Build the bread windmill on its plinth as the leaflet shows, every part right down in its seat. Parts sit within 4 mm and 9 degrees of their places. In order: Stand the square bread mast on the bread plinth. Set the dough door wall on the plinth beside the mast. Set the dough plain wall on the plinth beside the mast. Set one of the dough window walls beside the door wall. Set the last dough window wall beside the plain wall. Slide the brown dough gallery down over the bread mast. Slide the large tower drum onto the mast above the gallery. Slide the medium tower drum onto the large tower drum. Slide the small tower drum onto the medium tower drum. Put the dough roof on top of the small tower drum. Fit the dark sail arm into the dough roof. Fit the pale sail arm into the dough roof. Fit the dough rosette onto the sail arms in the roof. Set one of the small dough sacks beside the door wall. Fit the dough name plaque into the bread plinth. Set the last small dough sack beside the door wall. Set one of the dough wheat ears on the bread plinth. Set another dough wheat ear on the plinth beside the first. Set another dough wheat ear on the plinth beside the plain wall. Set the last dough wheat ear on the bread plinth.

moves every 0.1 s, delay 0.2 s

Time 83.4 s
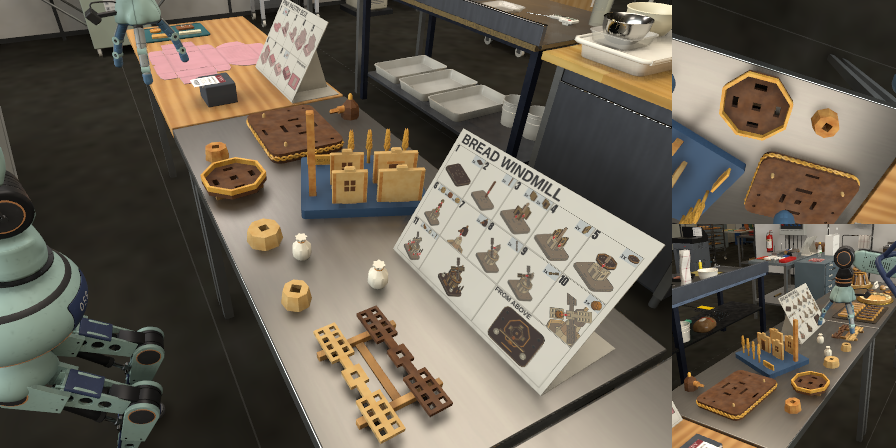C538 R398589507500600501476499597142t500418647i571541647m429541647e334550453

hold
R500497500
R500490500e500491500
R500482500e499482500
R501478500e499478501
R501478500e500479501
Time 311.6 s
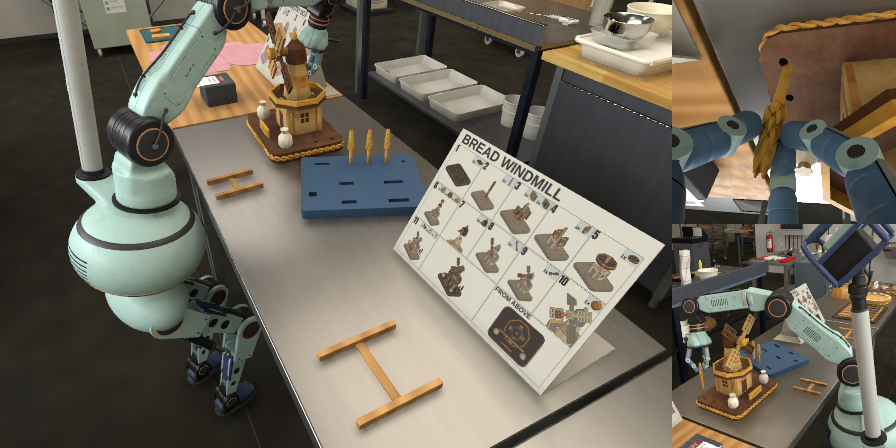C538 R475636622472596508474501403009t500475647i507502647m494502648e432568555

hold
hold
hold
R500502500
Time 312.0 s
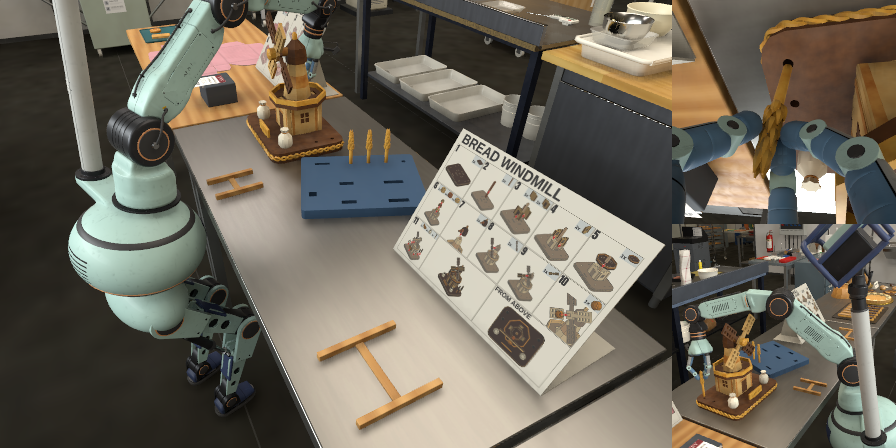C538 R473641622473596509474501404009t500475647i507502647m494502648e431567555

R501503501500500501500
R501503501
R500503500
R500504499
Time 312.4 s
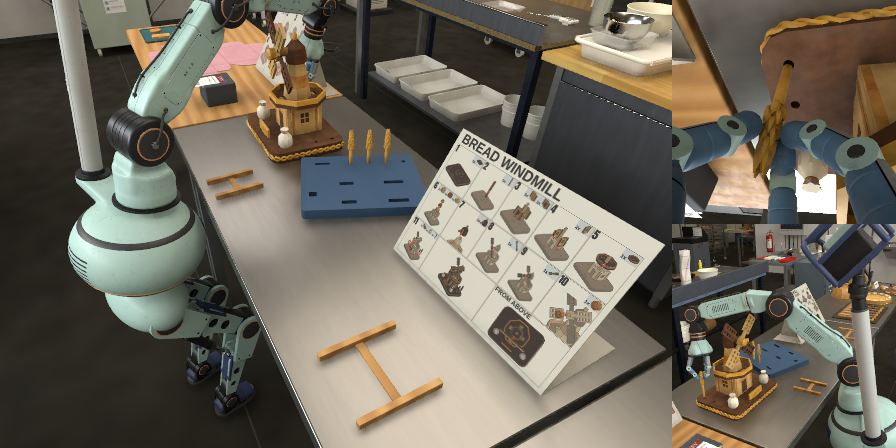C538 R473642622472596509474501404009t500475647i507502647m494502648e431568555

R500505500
R500509500
R500513500
R500510500
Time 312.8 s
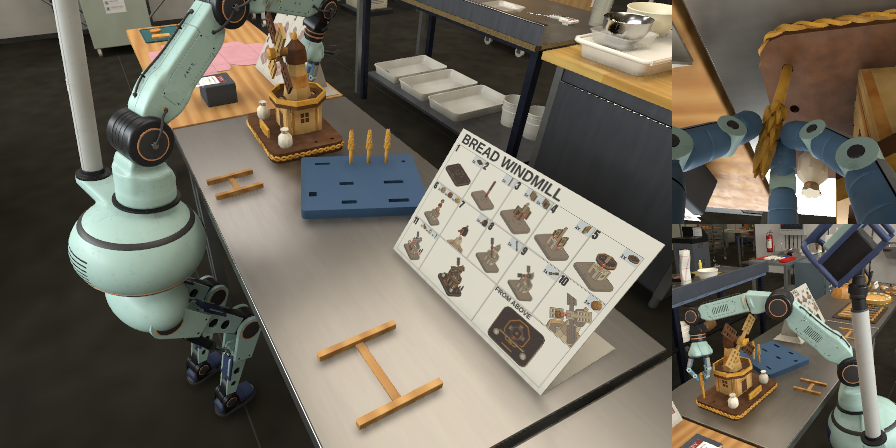C538 R473644622472596509474501404009t500475647i507502647m494502648e431568555

R500505500
hold
hold
hold
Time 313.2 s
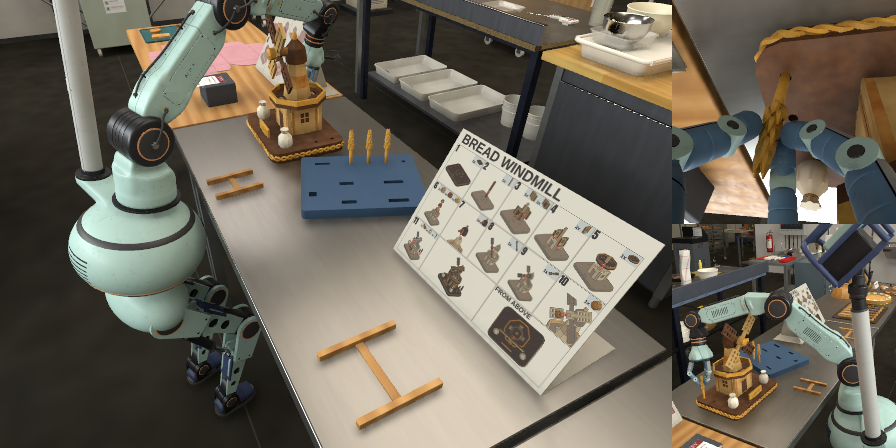C538 R473647622472596509474501404009t500475647i507502647m494502648e432569555

Rt500499500i500502500m499501500
hold
Rt500499500i500502500m499501500
Rt500499500i501501500m499501500
Rt500499500m499501500
Rt500498500m499501500
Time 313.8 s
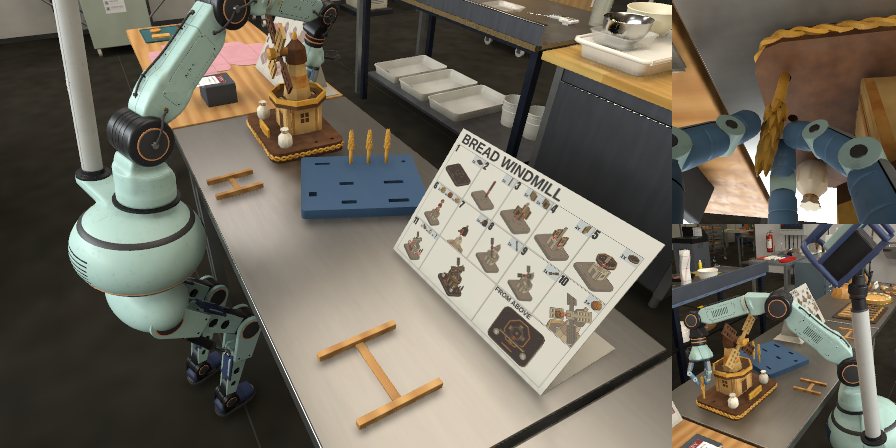C538 R473647622472596509474501404012t500474647i507504647m493503648e432569555

Ri501501500m499501500
hold
Rt500498500m499501500
Ri501501500
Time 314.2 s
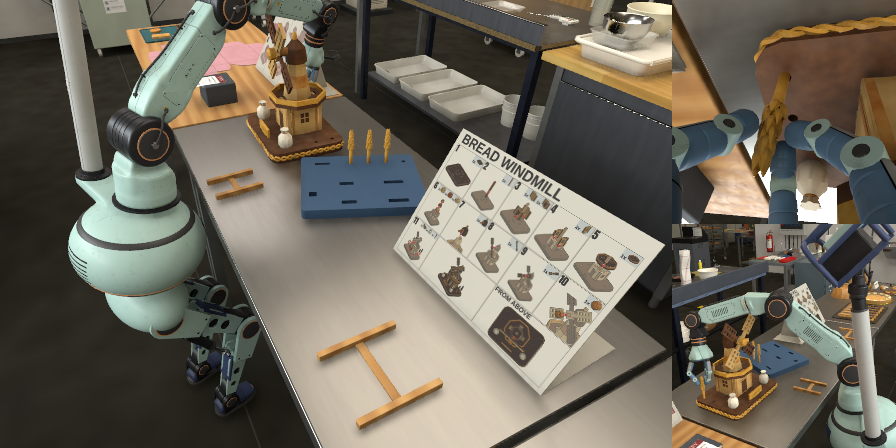C538 R473647622472596509474501404015t500472647i508505647m492504648e432569555

Rm499501500
Rt500498500
Ri501500500m499501500
hold
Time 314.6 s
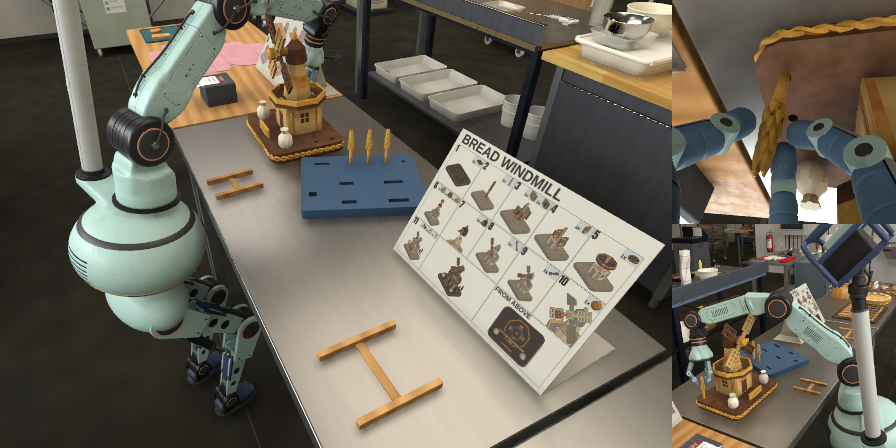C538 R473647622472596509474501404018t500471647i509506647m491505648e432569555

Rt500498500i501500500
Rm499501500
Ri501501500
Rt500498500
Rm499501500
Rt500498500i501501500
Rt500498500
Rt500498500m499500500
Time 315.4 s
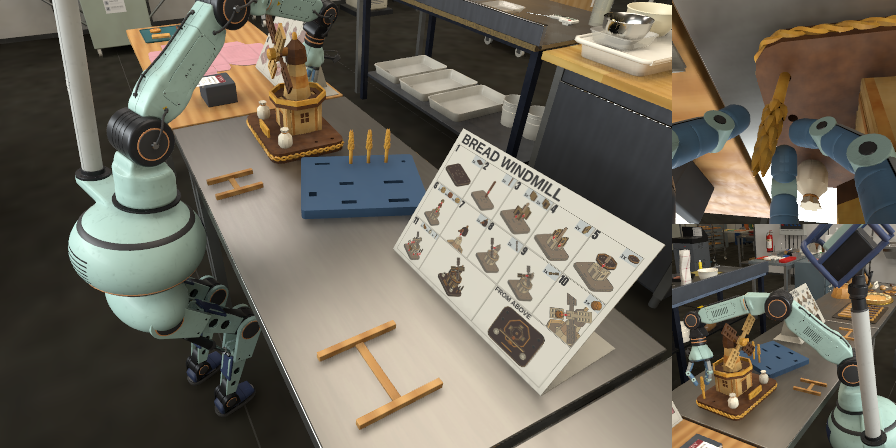C538 R473647622472596509474501404024t500466647i511507647m489507648e432569555

Rt500498500i501500500
Rt500498500m499500500
Rt500498500
Rt500498500
Rt500496500m500500499
R500498499
R499495498i500500499
R499486499
R502477499500498500500
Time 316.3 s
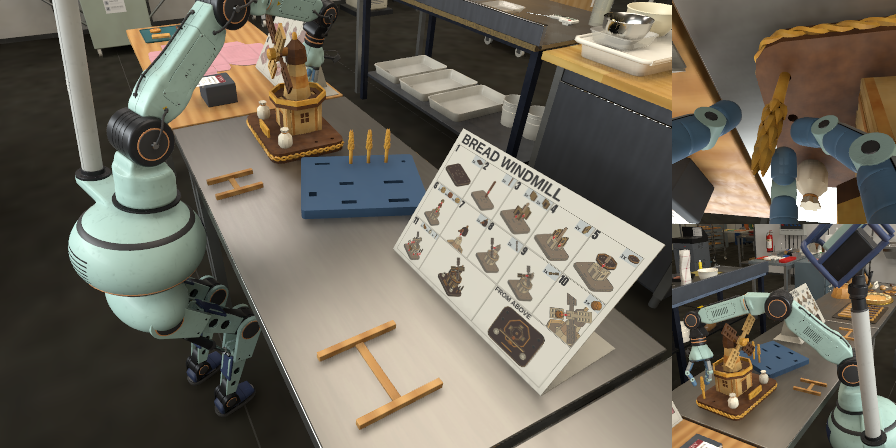C538 R473647622472596509474501404029t500460647i512507647m488507647e432569555

R512470497501490497500
R524467493504481495500
R534470481505471493500
R540477469506463491500
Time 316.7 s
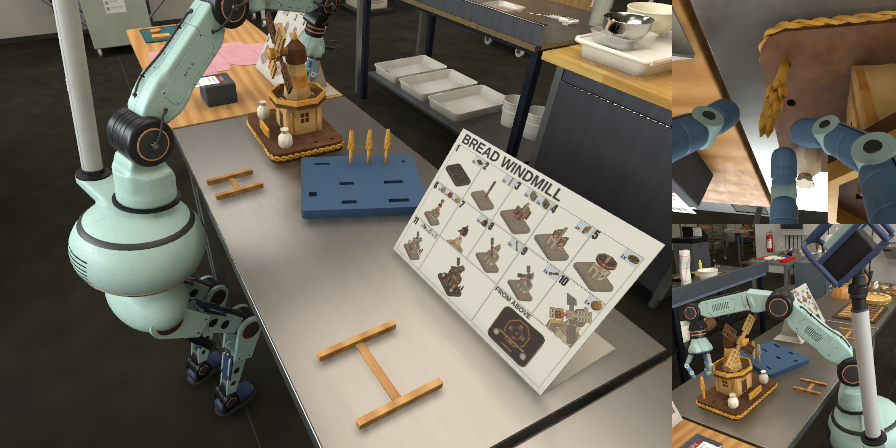C538 R475638621473596508480502402030t500459647i512507646m488507647e431568554

R540484460506460490500
R537490456504460491500
R535494453502460491500
R534498452501460492500
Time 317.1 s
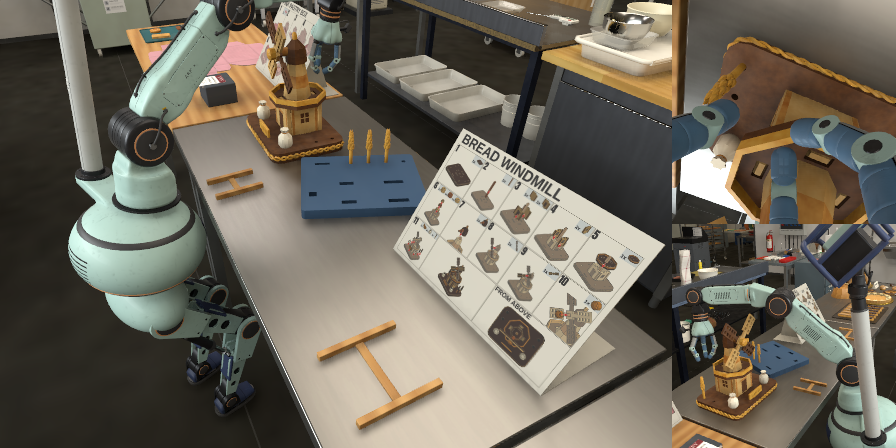C538 R491627609483598505532511406030t500459647i512507646m488507647e435568550

R533500452500460492500
R532502451499460492500
R531504449498460493500
R530505451497460494500
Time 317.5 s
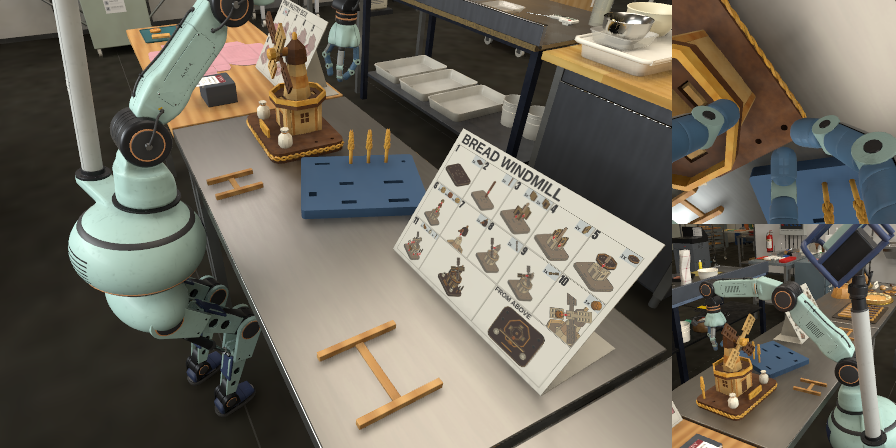C538 R506626588494600501581506441030t500459647i512507646m488507647e437563541

R530506450495459494500
R529507451494459494500
R527509453493459494500
R525510455491459495500
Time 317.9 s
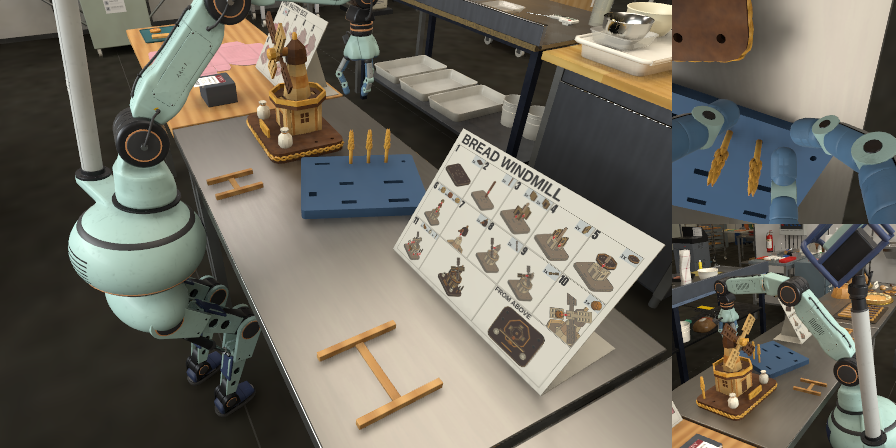C538 R520628565505600496600495499030t500459647i512507646m488507647e438560533

R522509461490461496500
R519509467490462496500
R514509479489463496500
R509508489488465497500
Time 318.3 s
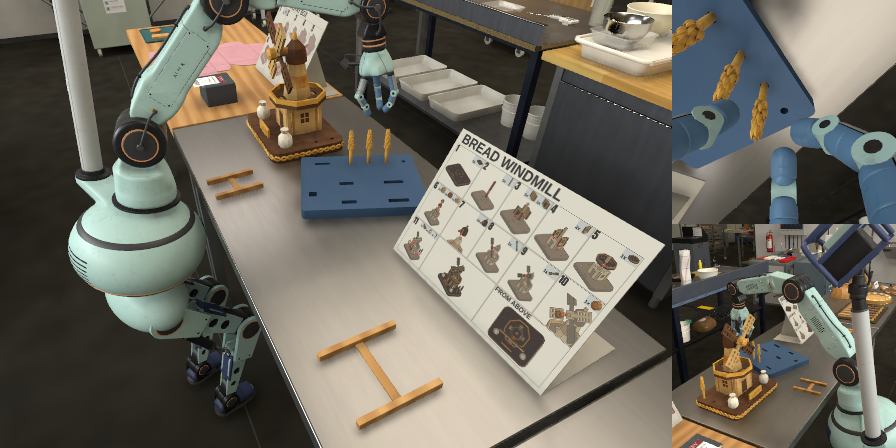C538 R532632545516598491581492558030t500459647i512507646m488507647e439559527

R504505496492477498500
hold
hold
hold
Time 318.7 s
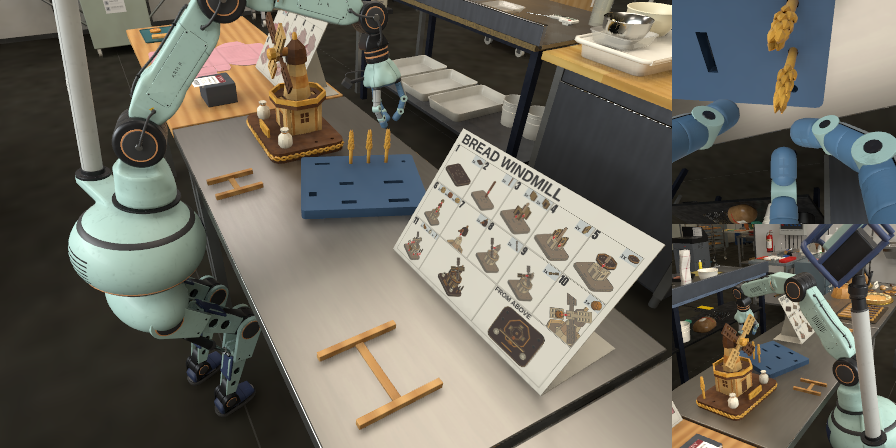C538 R536635539526596487545500589030t500459647i512507646m488507647e438557526

R501511502500500500500t500505500i496498501m505497500
R502521503
R502523502t500506500i496498500m505497500
R501520501t500506499i494497499m505497499
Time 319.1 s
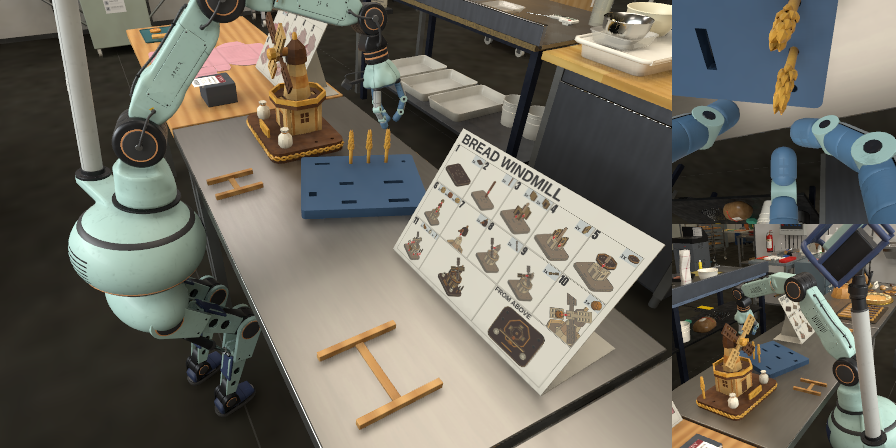C538 R536637539526596487545500589028t500460647i512507647m488507647e438558526

R499517501t500506500i495497500m505498500
R499515500t500505500i496497500
R499510499t500505500m503499499
R499506498t500505500
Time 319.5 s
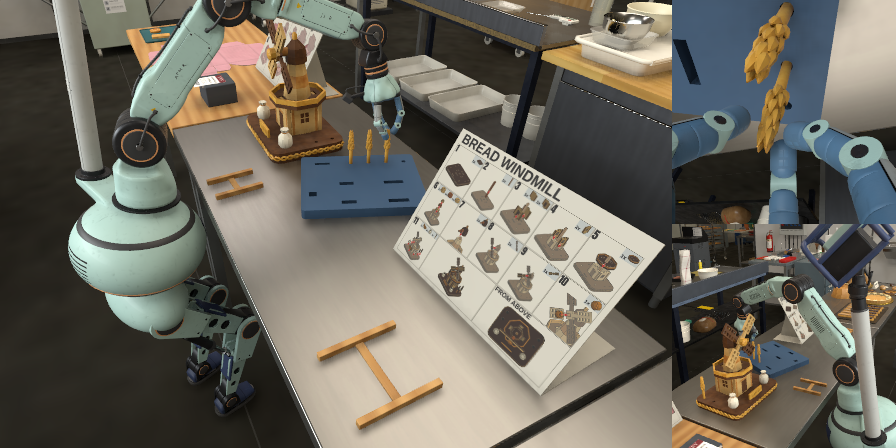C538 R537646539526596487545500589016t500468646i507504647m493503647e440560527

R499503498t500505500
Rt500505500
Rt500502499i493497496m506498497
hold
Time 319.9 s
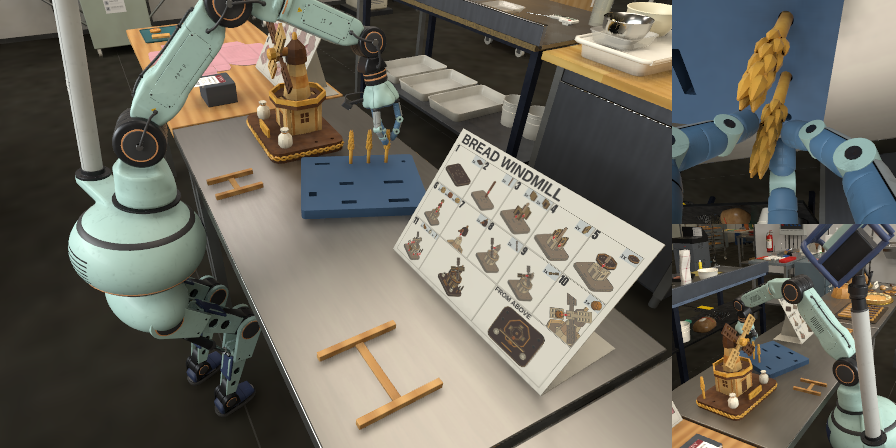C538 R536649539526596487545500589011t500473647i507503648m494503648e440560527

hold
Rt500502499i493497497
hold
hold
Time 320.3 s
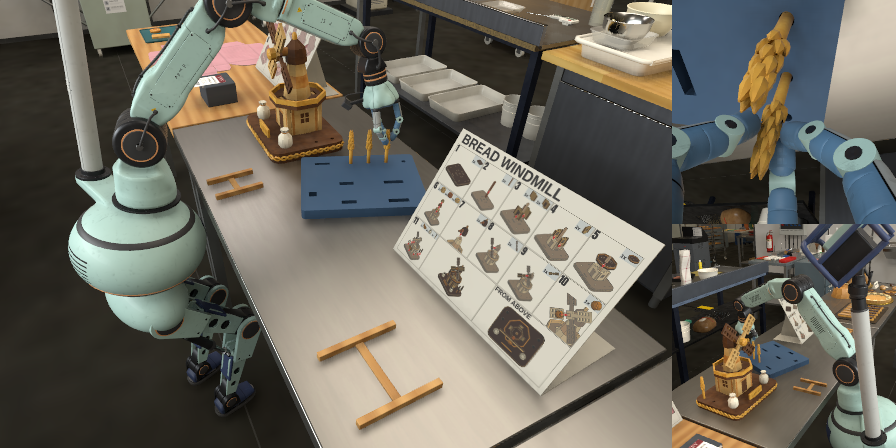C538 R536649539526596487545500589010t500474646i506502648m494502647e440560527

Rm507498497
hold
hold
hold
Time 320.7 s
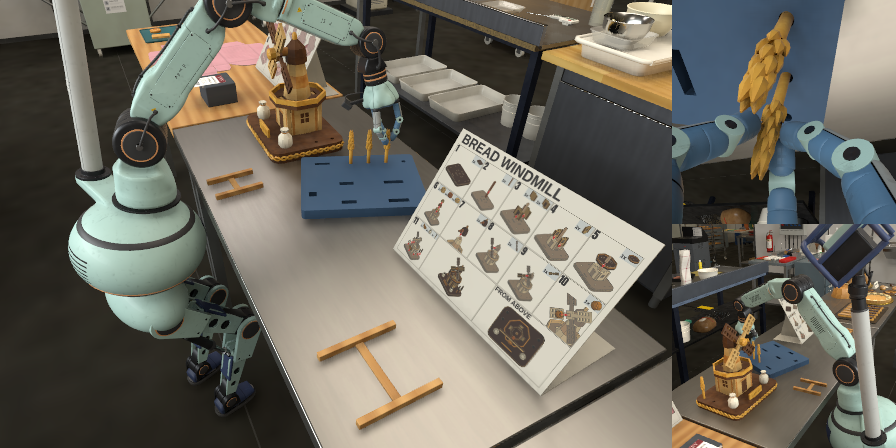C538 R536649539526596487545500589010t500474646i506502648m494502648e440560527

R500498500
R500496500
R500491500
R500487499
R500480499
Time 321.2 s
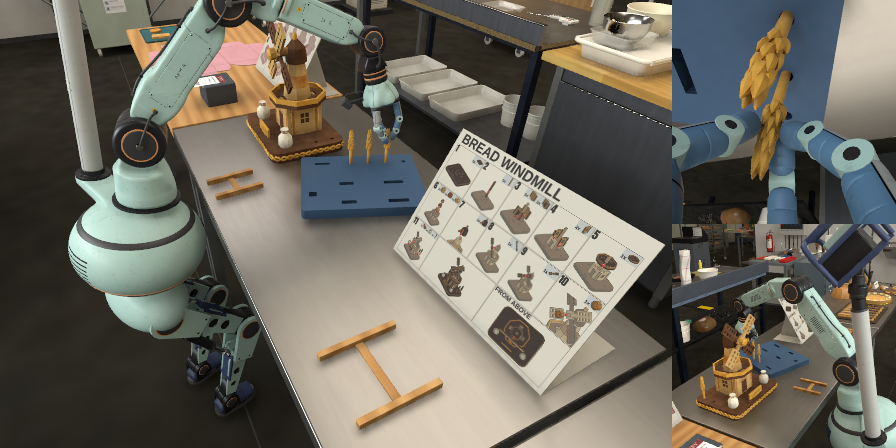C538 R536649539526596487545500589010t500474646i506502648m494502648e440560527

R500476500
R500483500
R500494500
hold
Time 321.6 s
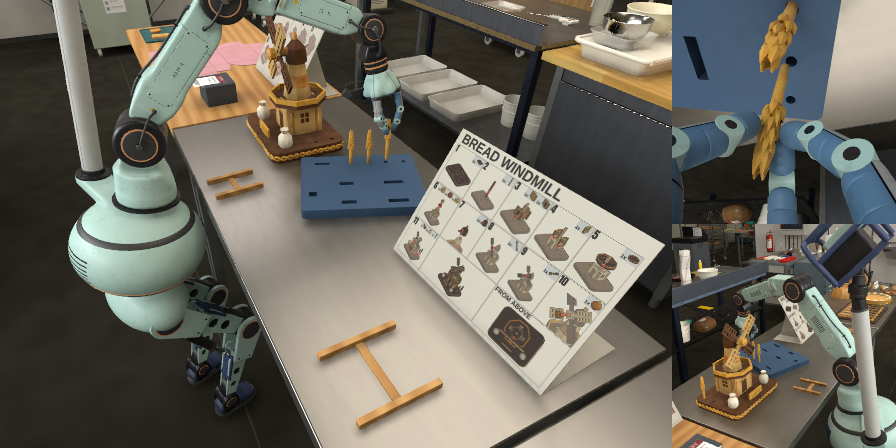C538 R536640539526596487545500589010t500474646i506502648m494502648e438558526

R500500500
R501498500
R507486498500501500500
R513471498500502500500
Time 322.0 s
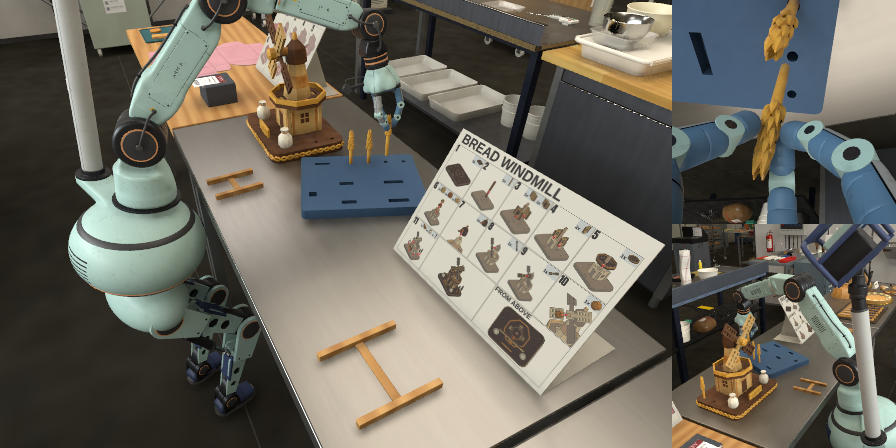C538 R536639539526596487545500589010t500474646i506502648m494502648e438558526

R510459506500504500500
R501454519500506500500
R488456532500506500500
R479463540500506500500
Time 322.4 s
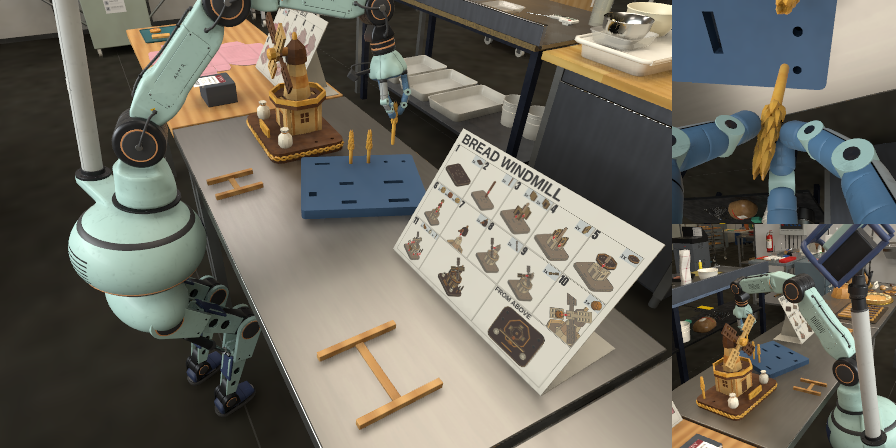C538 R540628539526596486548500588010t500474646i506502648m494502648e440560526

R472469544500506500500
R469475545500506500500
R467480546500506500500
R465483548500506501500
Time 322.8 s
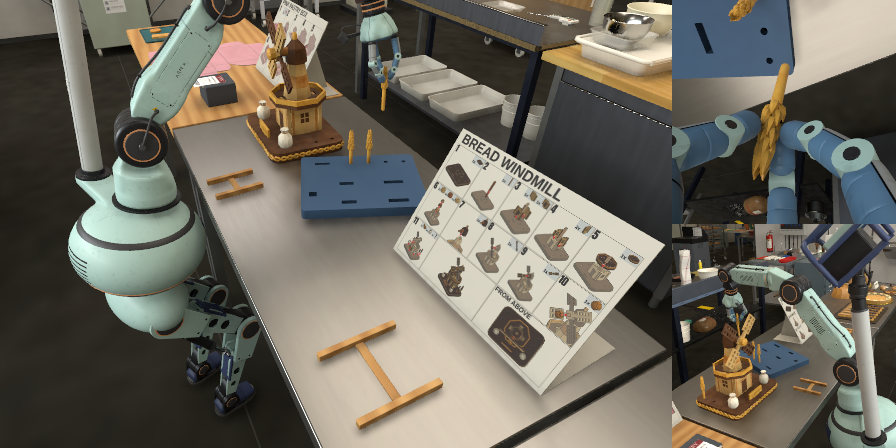C538 R532611556525596484555500583010t500474646i506502648m494502648e437559532

R463487548501505501500
R463490547501505501500
R461492547500506501500
R461496546500506500500
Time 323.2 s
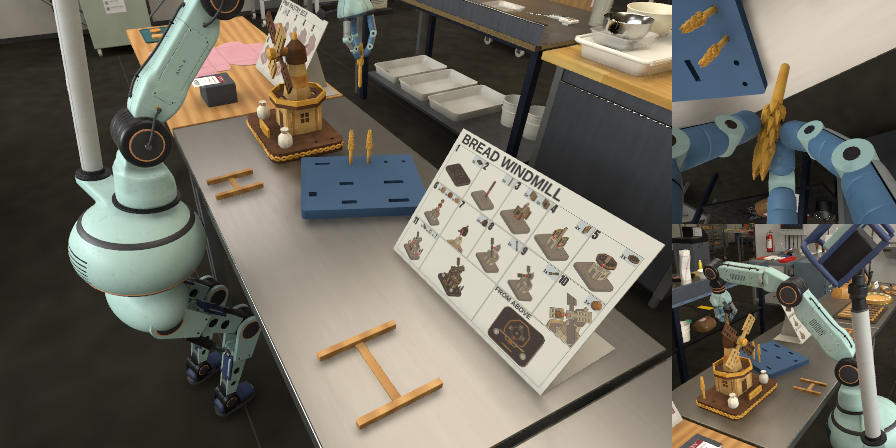C538 R517603576523596482562500578010t500474646i506502648m494502648e432559540

R460499546500505500500
R459502545500505501500
R460506544501506501500
R459510544501506501500
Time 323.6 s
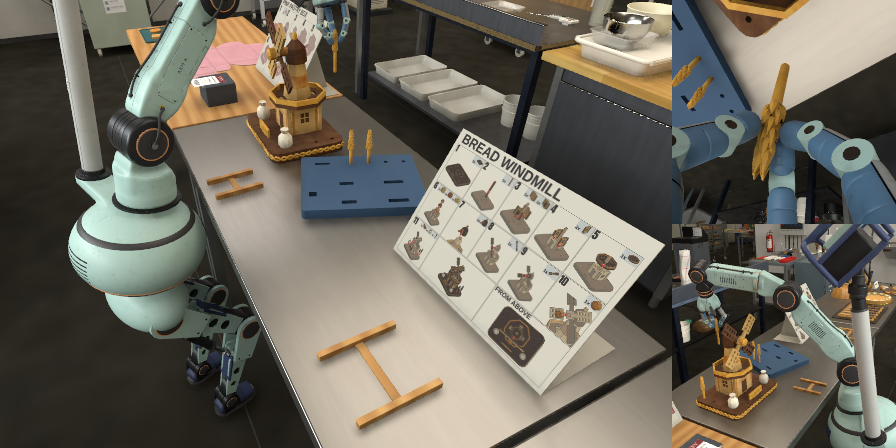C538 R499600597521596480569500573010t500474646i506502648m494502648e427561550

R458516541501506501500
R458523538500506500500
R462531531500506500500
R466540523501506501500
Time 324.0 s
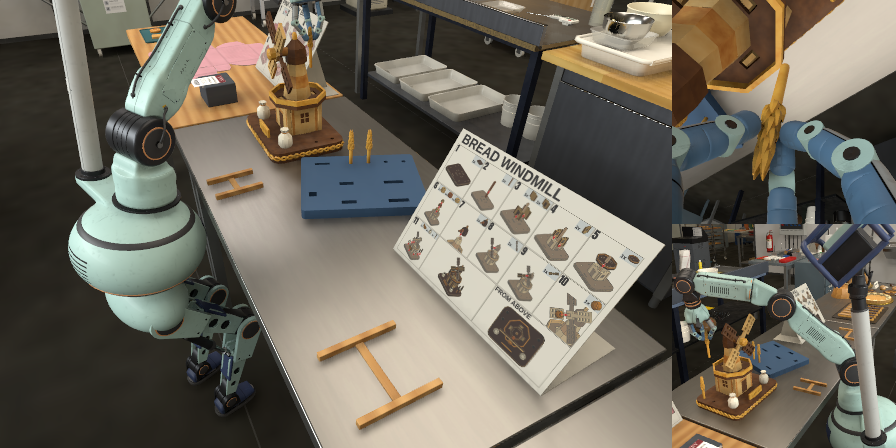C538 R481605616519596479575500566010t500474646i506502648m494502648e422566560

R474546511501505501500
R481548500501504501500
R489544493501503501500
R496537489501502500500
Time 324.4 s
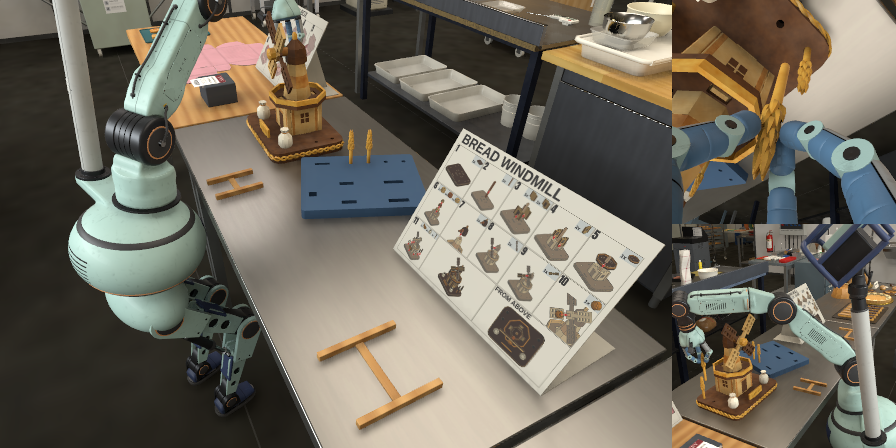C538 R466622626517596477581500559010t500474646i506502648m494502648e416566564

R500529490500502500500
R500521493
R500511497
hold
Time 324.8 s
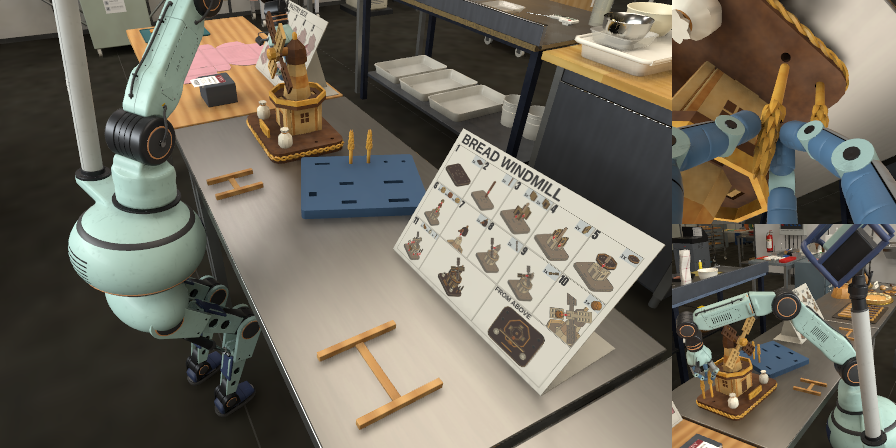C538 R463639622515596476583500555010t500474646i506502648m494502648e415563561

hold
R500501501501500499500
R500503501502499498500
R500503500
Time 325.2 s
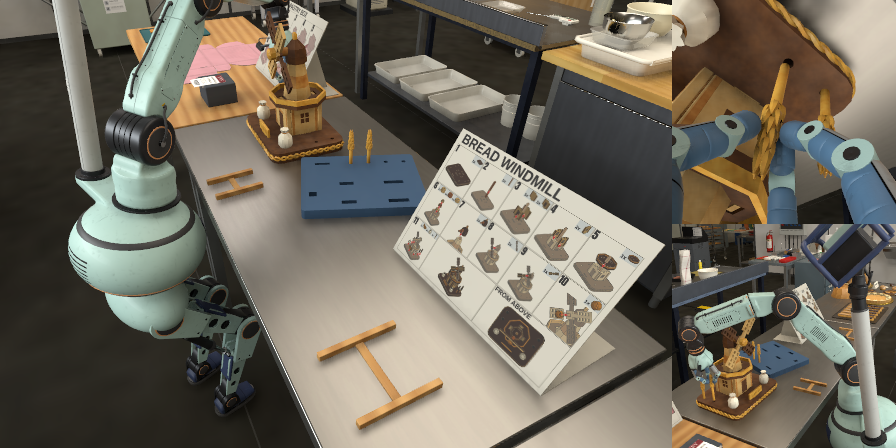C538 R463641622515596476583500555010t500474646i506502648m494502648e415563560

R500502499
R500504500
R500505500
R500510500
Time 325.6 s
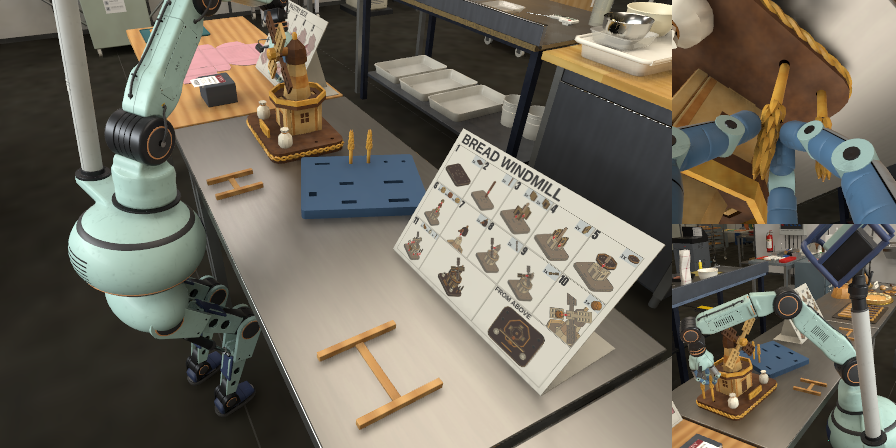C538 R463643622517596478583498556010t500474646i506502648m494502648e415562560

R501513500
R501510500
R500504500
hold
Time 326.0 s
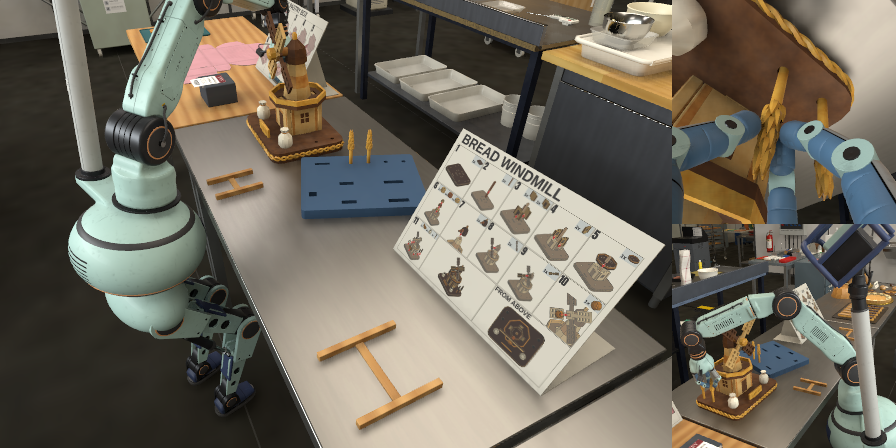C538 R463647622517596478583498556010t500474646i506502648m494502648e415563561

hold
hold
Rt500499500i500502500m500502500
R500500500
Rt500499500i500502500m500502500
